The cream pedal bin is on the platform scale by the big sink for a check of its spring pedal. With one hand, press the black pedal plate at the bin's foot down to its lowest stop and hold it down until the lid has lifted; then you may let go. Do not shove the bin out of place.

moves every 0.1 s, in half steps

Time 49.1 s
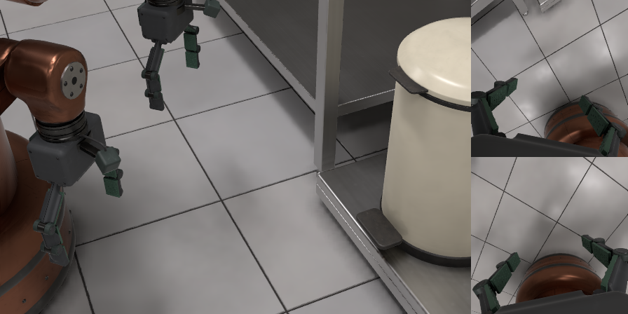C540 R437680427500600500461500408138e381619358 L463681519500600500461500408138e379628541

hold
R499506502e483520515 L500506500
R497522501e459556540 L497522501e501514513
R496544502501500503500e439592565 L496542502501500503500e503528521
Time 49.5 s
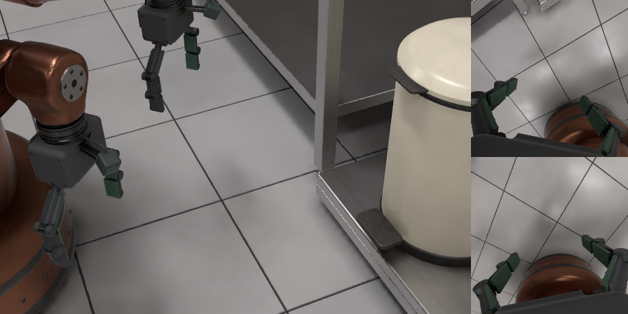C540 R437682427500600500461500408138e379621360 L463682519500600500461500408138e379629541

R496558502e431610581 L496556502e504536527
R498558499e432610590 L500558500e507540526
R501546498498500499500e436600595 L501546498e505538525
R502526497498500496500e441576595 L504528498499500497500e505524525
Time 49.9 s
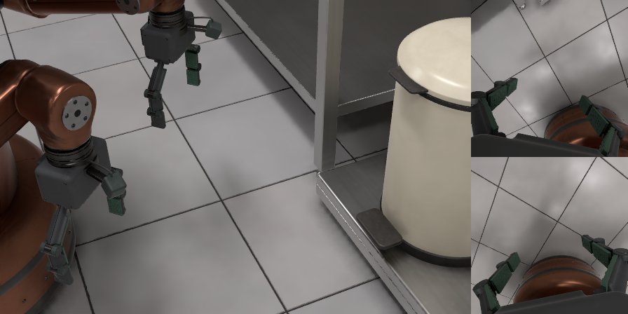C540 R436690427498600501461500408138e368639373 L463691519498600501461500408138e380635545

R504510498e457544574 Le504512519
L503500499
hold
hold
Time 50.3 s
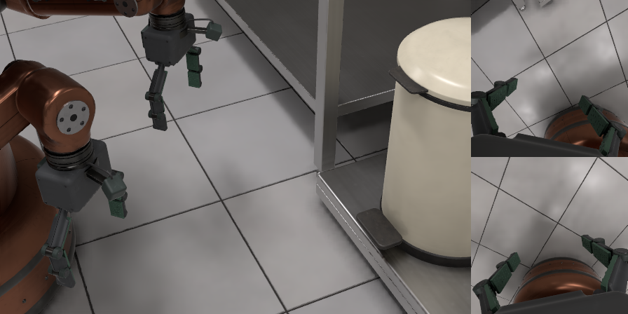C540 R437691427500600500461500408138e363644382 L463692519500600500461500408138e380636548

hold
hold
L518502488499498494460
L539504473497494491460
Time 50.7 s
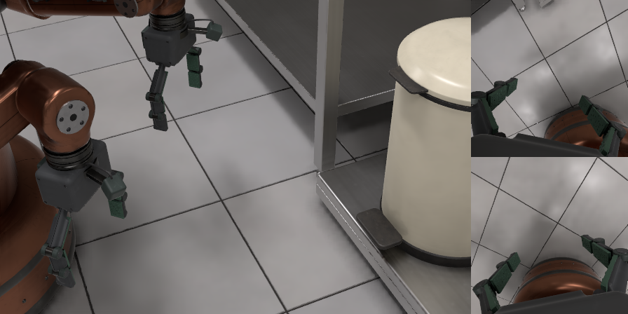C540 R437691427500600500461500408138e363644382 L464692518501600500461500408137e380636548

L565508454495490485460
L583510442496486481460
L595512431496484476460
L602512421496484473460
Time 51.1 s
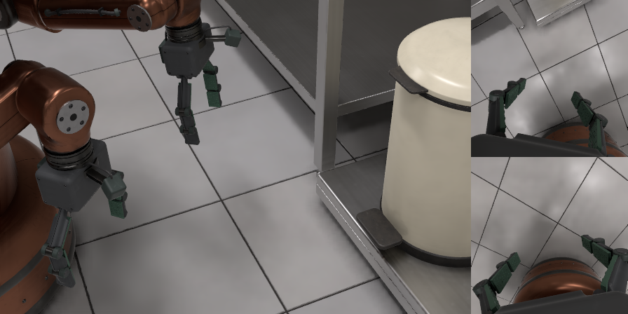C540 R437691427500600500461500408138e363644382 L475694510509600498468502405109e387640541

L607512417494482472460
L608512415494482472460
L608514415494482472460
L607514417494482472460
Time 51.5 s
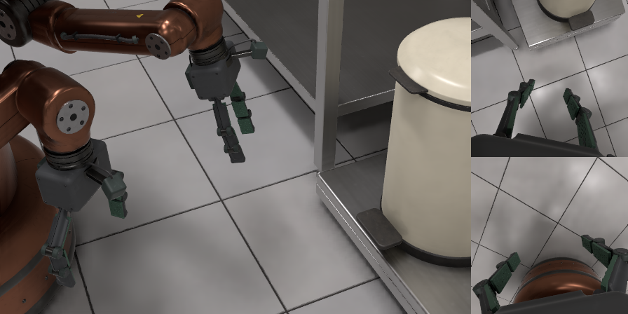C540 R437691427500600500461500408138e363644382 L495696495526597497479503402068e396644531

L608516415494482470460
L609518416494482470460
L611520417494482470460
L612522420495484471460
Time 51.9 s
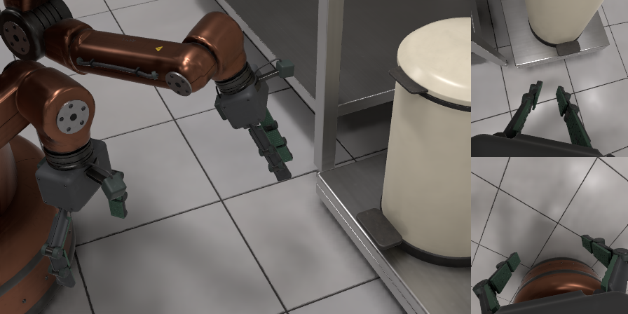C540 R437691427500600500461500408138e363644382 L513699482541591498490502401032e405646520

L612522423492484471463
L613524428494484472500
L610522438494486477500
L603520445496490483500
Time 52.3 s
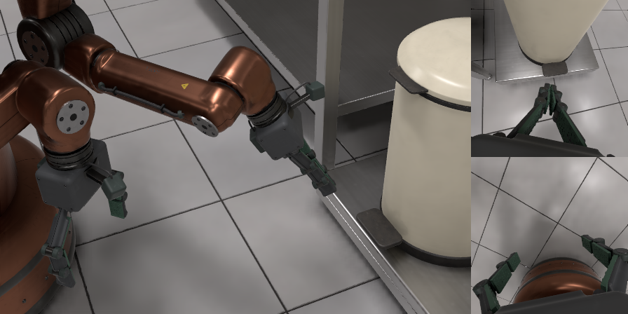C540 R437691427500600500461500408138e363644382 L531703470553585499498500400000e415646509

L592518455
L579516463499498494500
L562514474
L547512483
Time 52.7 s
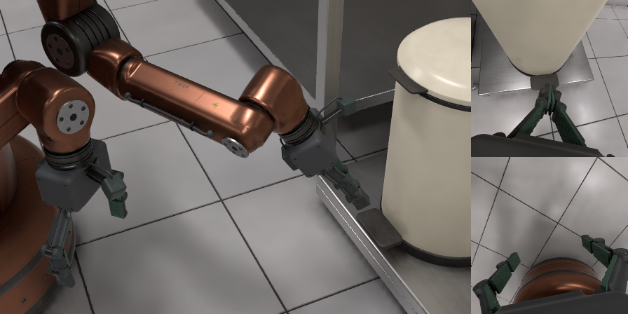C540 R437691427500600500461500408138e363644382 L544706464556583500500500400000e428644503

L530508491
hold
hold
hold
hold
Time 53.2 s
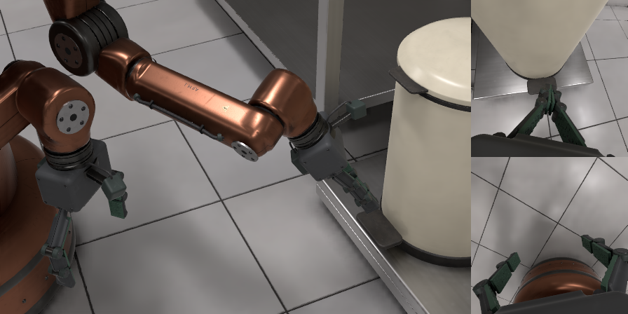C540 R437691427500600500461500408138e363644382 L547707463556583500500500400000e431643502

L505514503
L513530506
L521548509
L525558509
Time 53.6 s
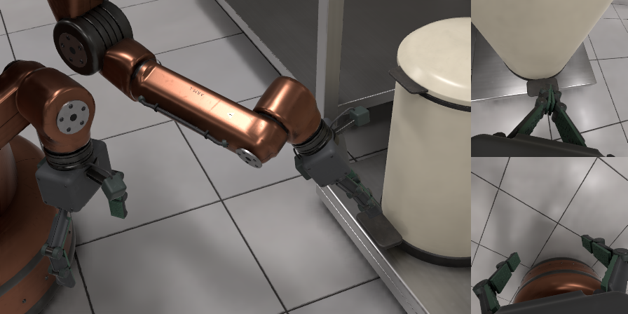C540 R437691427500600500461500408138e363644382 L549712464556583500500500400000e433643502

L522560507
L518560505
L509552504
L505546503
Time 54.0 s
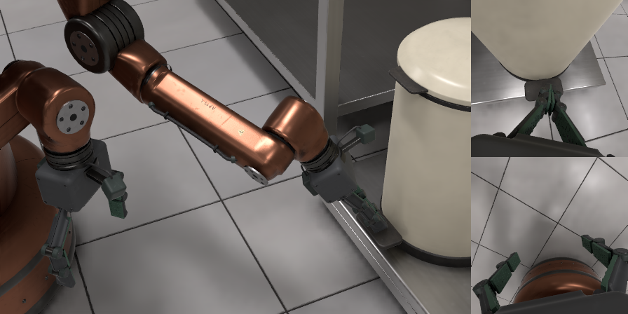C540 R437691427500600500461500408138e363644382 L552721465556583500500500400000e438641501

L499540502
L496546502
L496556502
L495556504
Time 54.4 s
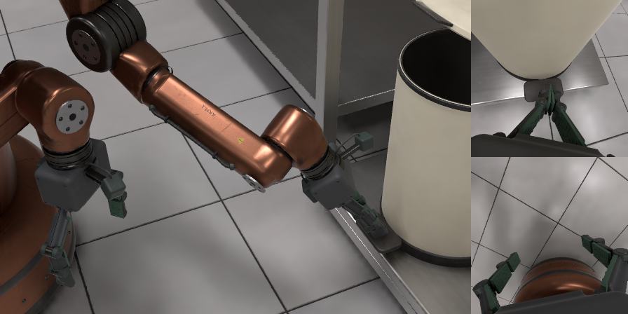C540 R437691427500600500461500408138e363644382 L552725465557582500500500400000e440641500

L497550505
L497542505
hold
hold
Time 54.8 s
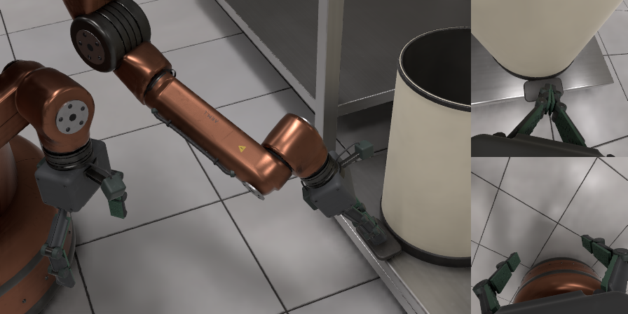C540 R437691427500600500461500408138e363644382 L552729465557582500499500400000e442640499

L495520504
hold
hold
hold
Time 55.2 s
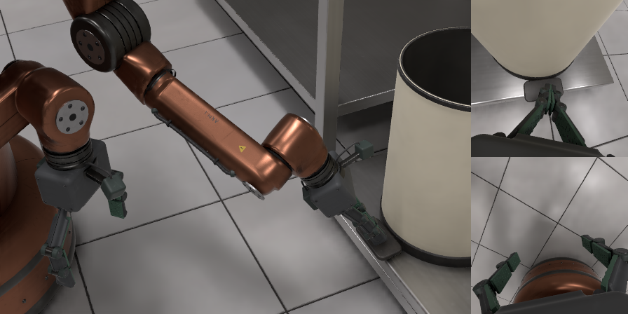C540 R437691427500600500461500408138e363644382 L552729465557582500499500400000e442640499

hold
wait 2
L492496502501498503540
L487470498501498503540e479510515
L479440496501500503540e464514519
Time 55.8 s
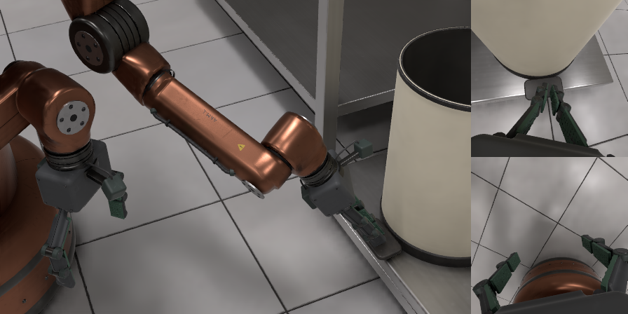C540 R437691427500600500461500408138e363644382 L551727465556583500500500400016e441641499

L477412492500500500540
L467398485500500500540
L452398486500500500540
L435402494500500500540
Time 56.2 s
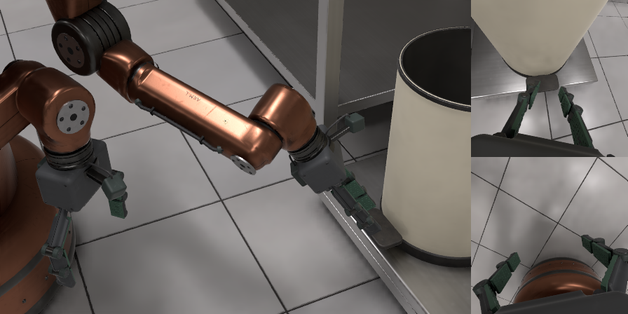C540 R437691427500600500461500408138e363644382 L546711463556583500500500400053e432643502

L424408503500500500540
L420416510500500500540
L422422509500500500540
L428428508502500501540
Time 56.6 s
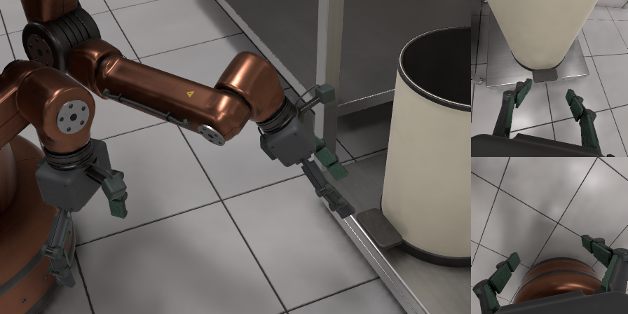C540 R437691427500600500461500408138e363644382 L533698464556583499499499400089e419645504

L434434507502498501540
L442442508502498501540e451502506
L451450506500498500536
L462464507
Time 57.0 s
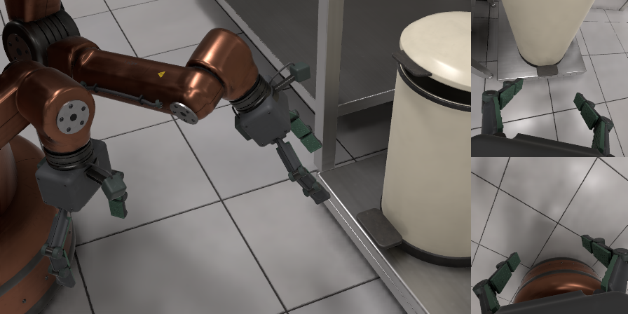C540 R437691427500600500461500408138e363644382 L524689465556583500500499400124e410646505

L473474504
hold
L494492501
hold
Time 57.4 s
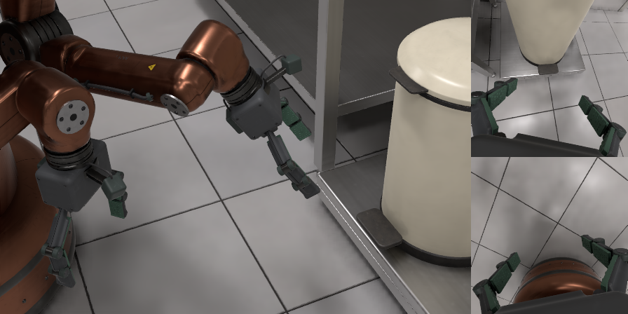C540 R437691427500600500461500408138e363644382 L522686465556583500500499400138e408646505

hold
hold
hold
hold
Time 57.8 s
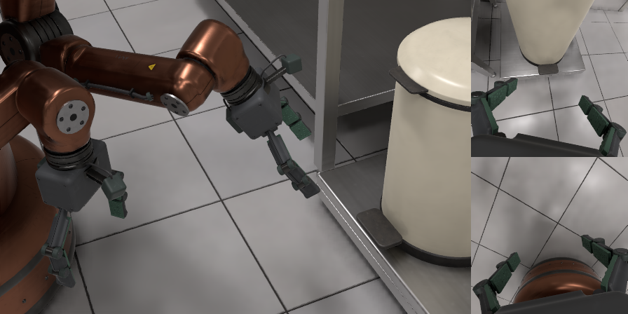C540 R437691427500600500461500408138e363644382 L522686466556583500500500400138e408646505

hold
hold
hold
